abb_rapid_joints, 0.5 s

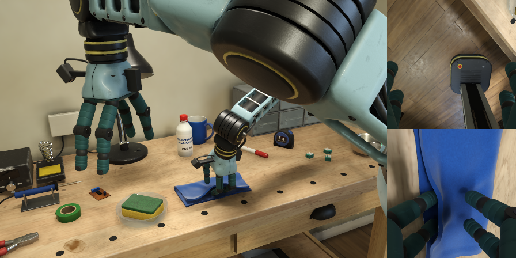R joints 91 39 -109 105 -115 81 -64, 503 -194 31, 27 -27 -92, 66 -65 39, 28, tips 19 -22 131, 19 22 131, -19 22 131, -19 -22 131. L joints 136 29 -127 74 -50 93 -58, 527 211 315, 0 0 -100, 0 -100 0, 112, tips 19 66 131, 19 -66 131, -19 -66 131, -19 66 131. Torso joints 698. Camera 225 620 524, 36 -86 -35, -93 -38 -3
T_ROB_R: MoveAbsJ [91.3,39.0,-109.4,105.3,-115.4,81.2,-63.7], vmax, fine, tool0;
T_ROB_R: g_MoveTo 27.6;
T_ROB_R: Set_thumb [18.5,-21.7,131.0];
T_ROB_R: Set_index [18.6,22.1,131.3];
T_ROB_R: Set_middle [-18.6,22.0,131.1];
T_ROB_R: Set_ring [-18.6,-21.9,131.0];
T_ROB_L: MoveAbsJ [136.4,29.5,-127.4,73.7,-50.0,92.6,-58.2], vmax, fine, tool0;
T_ROB_L: g_MoveTo 111.7;
T_ROB_L: Set_thumb [18.6,66.1,131.0];
T_ROB_L: Set_index [18.6,-66.1,131.0];
T_ROB_L: Set_middle [-18.6,-66.1,131.0];
T_ROB_L: Set_ring [-18.6,66.1,131.0];
Set_torso [698.2];

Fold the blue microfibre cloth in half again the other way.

T_ROB_R: MoveAbsJ [91.4,40.8,-104.7,107.7,-105.3,81.2,-65.9], vmax, fine, tool0;
T_ROB_R: g_MoveTo 43.7;
T_ROB_R: Set_thumb [18.5,-31.7,131.0];
T_ROB_R: Set_index [18.6,32.1,131.3];
T_ROB_R: Set_middle [-18.6,32.1,131.1];
T_ROB_R: Set_ring [-18.6,-31.9,131.0];
